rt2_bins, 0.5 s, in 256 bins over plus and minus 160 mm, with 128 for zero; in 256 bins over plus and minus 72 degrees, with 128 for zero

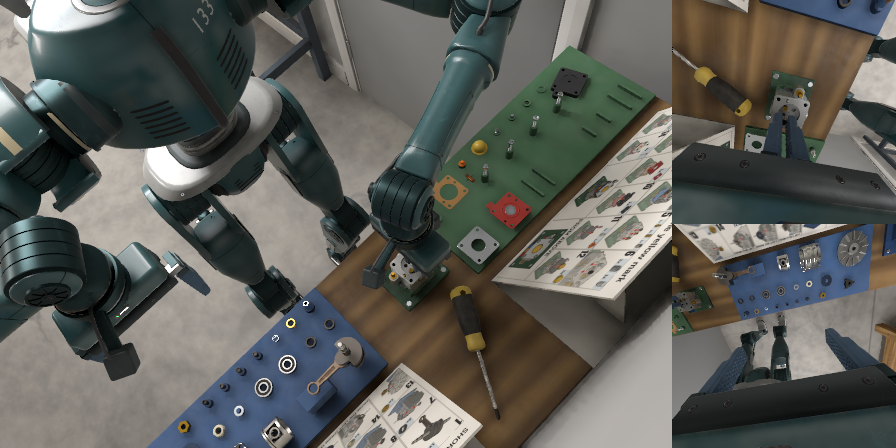R 348 -229 298, 0 0 -100, 0 -100 0, 110. L 447 75 87, 0 0 -100, -100 0 0, 7. Base. Camera 692 -94 888, -42 14 -89, 66 72 -20

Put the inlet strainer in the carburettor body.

0 128 128 128 128 128 128 0 129 128 122 128 128 128 255 128 128 128
